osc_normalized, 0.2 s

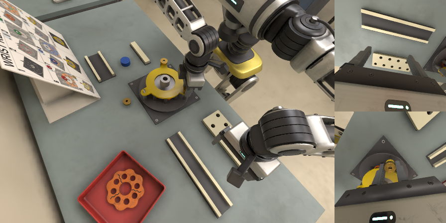R 292 131 82, 1 0 -100, 39 92 0, 29. L 324 400 132, 0 0 -100, 12 -99 0, 99. Base. Camera 547 384 566, -27 -37 -89, -89 45 8

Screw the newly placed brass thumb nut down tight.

[0.002, 0.001, -0.001, -0.004, -0.007, -0.609, 1.00, 0.000, 0.000, 0.000, 0.000, 0.000, 0.000, -0.81, 0.000, 0.000, 0.000]
